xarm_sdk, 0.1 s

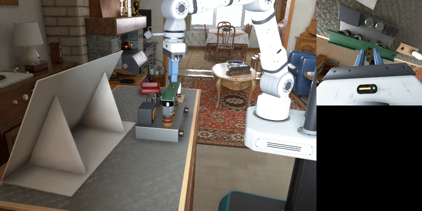R 437 412 1115, 1 0 -100, 53 -85 1, 25. Camera 201 1258 1333, 30 -89 -34, -95 -32 0
arm.set_servo_cartesian([436.7, 411.7, 1115.3, 179.6, -0.3, 32.3])
arm.set_gripper_position(193)

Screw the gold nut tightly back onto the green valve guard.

arm.set_servo_cartesian([435.8, 411.5, 1111.1, 179.6, -0.4, 32.2])
arm.set_gripper_position(117)
